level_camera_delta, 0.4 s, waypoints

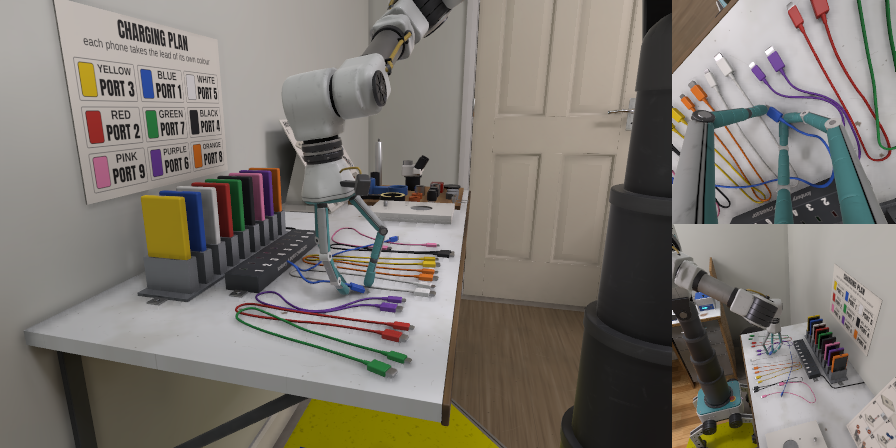R 11 271 657, 14 99 2, -98 15 -12, 18, tips 0 -35 198, 6 3 200, -5 2 199. Base. Camera 286, 0 25 97, 100 2 0

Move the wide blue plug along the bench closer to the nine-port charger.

R497498499506500453499t500501501i500500500m499501500 B500500500
